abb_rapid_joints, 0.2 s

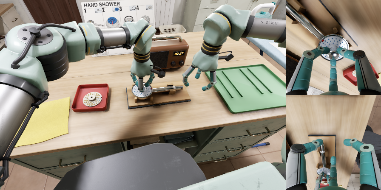R joints 108 63 -108 111 -115 103 51, 443 -347 119, 0 0 -100, -81 59 0, 63, tips 0 -39 146, 34 20 146, -34 20 147. L joints 98 -11 -107 61 -101 92 -159, 519 -131 78, 0 0 -100, -93 36 0, 23, tips 0 19 146, 17 -10 146, -17 -10 146. Torso joints 362. Base. Head -15 50. Camera 101 -23 532, 62 -16 -77, -26 -97 0
T_ROB_R: MoveAbsJ [107.9,62.6,-107.9,111.1,-115.3,102.8,50.8], vmax, fine, tool0;
T_ROB_R: g_MoveTo 62.5;
T_ROB_R: Set_thumb [0.0,-39.4,146.4];
T_ROB_R: Set_index [33.9,19.5,146.5];
T_ROB_R: Set_middle [-33.8,19.8,146.8];
T_ROB_L: MoveAbsJ [98.3,-11.3,-107.5,61.1,-101.2,92.4,-159.1], vmax, fine, tool0;
T_ROB_L: g_MoveTo 23.4;
T_ROB_L: Set_thumb [0.0,19.5,146.3];
T_ROB_L: Set_index [17.0,-9.8,145.9];
T_ROB_L: Set_middle [-17.3,-10.0,146.2];
Set_torso [362.1];
Set_base [0.0,0.0,0.0];
Set_head [-15.0,49.9];

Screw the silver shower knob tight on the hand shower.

T_ROB_R: g_MoveTo 62.8;
T_ROB_R: Set_thumb [0.0,-40.1,146.9];
T_ROB_R: Set_index [33.8,19.4,146.5];
T_ROB_R: Set_middle [-34.2,20.2,146.2];
T_ROB_L: MoveAbsJ [98.3,-11.3,-107.5,61.1,-101.1,92.4,-160.0], vmax, fine, tool0;
T_ROB_L: g_MoveTo 8.6;
T_ROB_L: Set_thumb [-1.0,5.8,140.4];
T_ROB_L: Set_index [3.0,0.1,138.0];
T_ROB_L: Set_middle [-1.5,-0.9,138.3];
Set_head [-14.9,49.9];
